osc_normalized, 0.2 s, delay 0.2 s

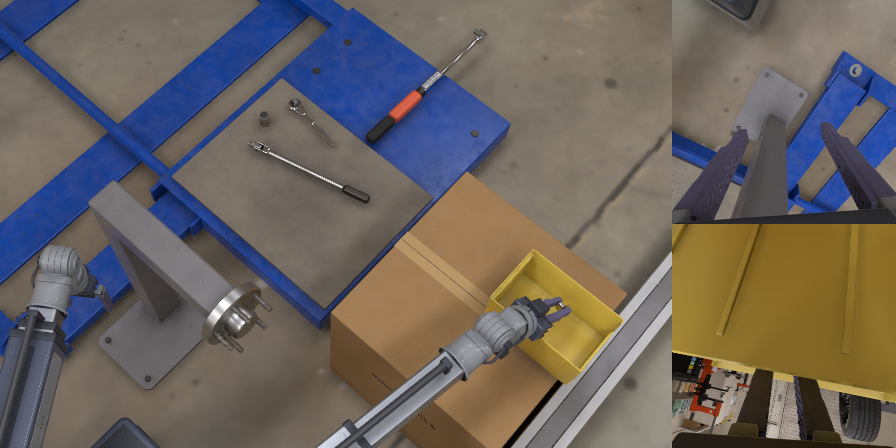R 1034 -360 557, 79 -25 -57, 22 97 -12, 19. L 386 413 455, 0 0 -100, -58 81 0, 80. Camera 238 -427 2318, 32 28 -91, 67 -74 1

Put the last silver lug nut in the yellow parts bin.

[0.020, -0.008, -0.081, 0.034, 0.106, 0.000, 0.76, 0.000, 0.000, 0.000, 0.000, 0.000, 0.000, -1.00]
